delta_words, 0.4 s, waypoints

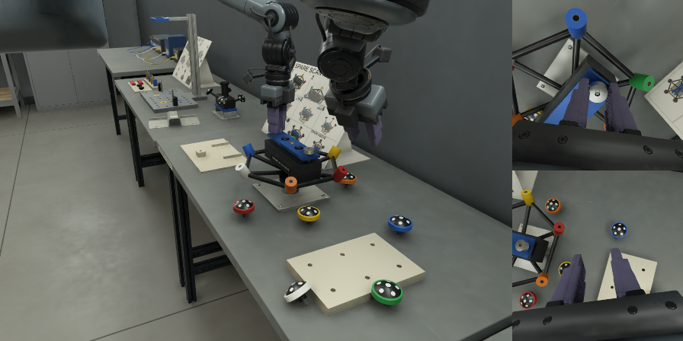R 212 265 723, 37 82 44, 76 0 -65, 36. L 57 359 1046, 0 100 0, 58 0 81, 25. Base. Camera 531, 0 43 90, 100 0 0

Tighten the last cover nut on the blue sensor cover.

R right 0 L near 1 cw 49 close 24 B500500500
